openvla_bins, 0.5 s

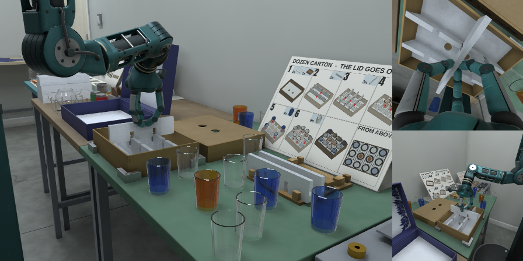R -143 -24 1007, -4 94 35, 53 32 -78, 8, tips 0 -17 152, 9 5 150, -9 5 150. Base. Camera 363, 0 -96 -28

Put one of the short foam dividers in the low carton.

128 136 130 128 128 128 0 128 128 128 128 128 128 128 128 128 128 128 128
